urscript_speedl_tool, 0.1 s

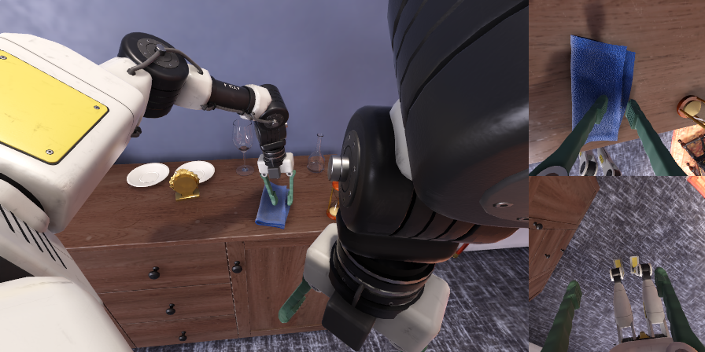R 86 335 117, 0 100 0, 77 0 -64, 124. L 58 558 617, 17 98 -4, 97 -18 -19, 32. Camera 1392, 0 60 80, 100 0 0

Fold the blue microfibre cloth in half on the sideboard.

speedl(in_tool([0.000, 0.000, 0.000, 0.00, 0.00, 0.00]), a=5) # right
rq_move(0) # right
speedl(in_tool([-0.004, 0.022, -0.006, 0.00, 0.00, 0.00]), a=5) # left
rq_move(189) # left
